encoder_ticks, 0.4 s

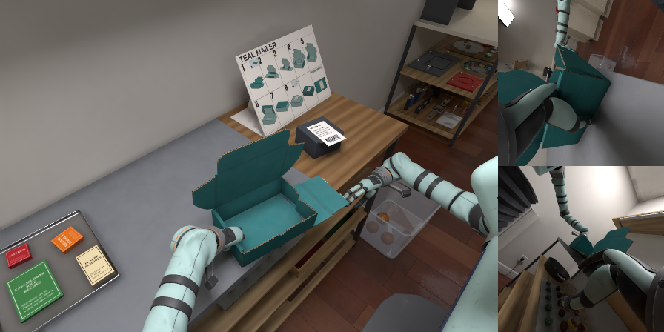R joints 9 43 7 74 155 -105 -62, 405 -343 810, 18 65 -74, 20 71 67, 58, tips 13 4 104, 18 75 105, 3 76 105. L joints 62 44 -57 91 103 -53 -50, 539 46 866, 40 -15 -91, 20 98 -7, 4, tips 12 -31 104, 16 -47 104, 3 -48 104. Torso joints 234. Base. Camera 170 332 1575, 52 -51 -68, -70 -72 0
2151,2535,2130,2893,3808,855,1337,58,13,4,104,18,75,105,3,76,105,2748,2549,1394,3079,3217,1447,1481,4,12,-31,104,16,-47,104,3,-48,104,234,0,0,2048

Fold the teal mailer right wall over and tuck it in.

2152,2527,2134,2910,3825,863,1346,58,13,4,104,18,75,105,3,74,105,2741,2544,1395,3071,3214,1452,1460,0,15,-50,96,17,-35,99,4,-42,102,233,0,0,2048
